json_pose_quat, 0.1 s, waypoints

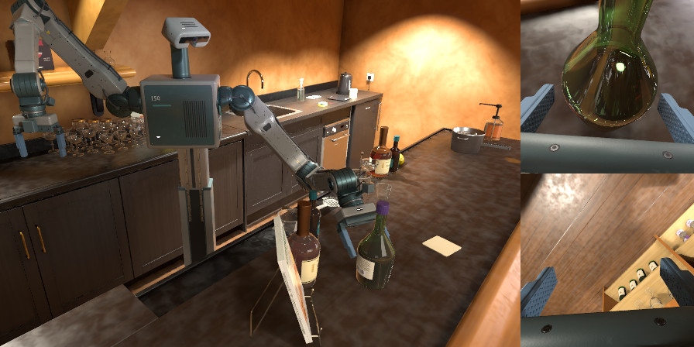R 451 -378 277, 0 0 -100, 0 100 0, 110. L 719 599 88, 70 26 -67, 36 -93 1, 110. Camera 1561 272 662, -92 3 -38, 3 100 0
{"right": {"position": [0.451, -0.378, 0.277], "rotation": [0.001, 0.000, -1.000, 0.001], "gripper": 0.110}, "left": {"position": [0.719, 0.599, 0.088], "rotation": [0.072, -0.898, -0.169, -0.401], "gripper": 0.110}}

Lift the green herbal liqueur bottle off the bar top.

{"right": {"position": [0.450, -0.378, 0.277], "rotation": [0.000, 0.000, -1.000, 0.000]}, "left": {"position": [0.742, 0.607, 0.075], "rotation": [0.073, -0.900, -0.166, -0.396]}}
